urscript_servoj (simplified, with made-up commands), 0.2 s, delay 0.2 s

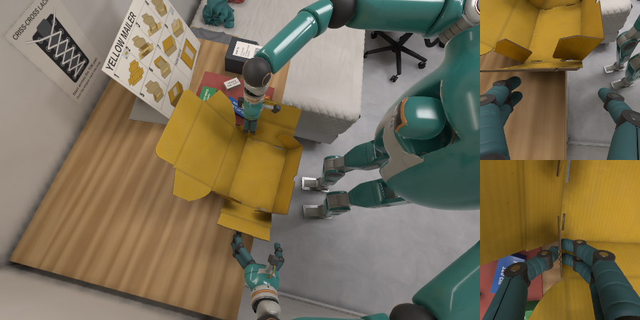R joints 89 34 -74 65 91 -79 -34, 564 -64 72, -3 12 -99, 12 99 11, 0, tips 0 -7 145, 12 7 146, -12 7 146. L joints 49 53 -18 62 103 -90 -14, 533 310 76, 2 -72 -69, -95 20 -24, 109, tips 0 64 146, 12 -62 147, -12 -63 146. Torso joints 470. Base. Camera 615 307 741, -3 -35 -94, -100 -5 5
right: servoj([1.5601, 0.5916, -1.2906, 1.1417, 1.5864, -1.3872, -0.5998])
right: rq_move(255)
right: set_thumb([0.000, -0.007, 0.145])
right: set_index([0.012, 0.007, 0.146])
right: set_middle([-0.012, 0.007, 0.146])
left: servoj([0.8499, 0.9326, -0.3211, 1.0747, 1.7931, -1.5780, -0.2477])
left: rq_move(34)
left: set_thumb([0.000, 0.064, 0.146])
left: set_index([0.012, -0.062, 0.147])
left: set_middle([-0.012, -0.063, 0.146])
set_torso([0.470])
set_base([0.000, 0.000, 0.0000])

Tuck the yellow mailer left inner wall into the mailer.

right: servoj([1.5598, 0.5964, -1.2899, 1.1519, 1.5862, -1.3886, -0.5940])
right: set_thumb([0.000, 0.017, 0.129])
right: set_index([0.012, -0.012, 0.136])
right: set_middle([-0.012, -0.011, 0.136])
left: servoj([0.8445, 0.9360, -0.3185, 1.0861, 1.7949, -1.5771, -0.2413])
left: rq_move(33)
left: set_index([0.012, -0.063, 0.147])
left: set_middle([-0.012, -0.063, 0.147])
